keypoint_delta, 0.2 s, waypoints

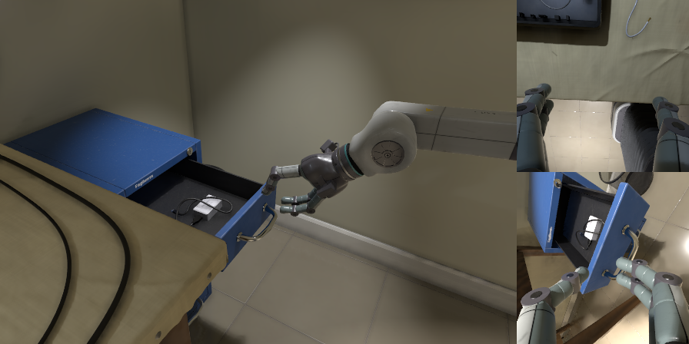R 49 406 536, -68 68 28, 72 69 7, 35, tips 0 -27 145, 12 25 146, -12 25 146. L -332 221 -184, 0 100 0, 49 0 87, 126, tips 0 75 145, 12 -74 147, -12 -74 147. Camera 1043, 1 55 84, 100 -3 0

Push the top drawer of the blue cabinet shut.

R509515491504495515493494500t500500500i500499500m500500500 L500500500500499500500499500
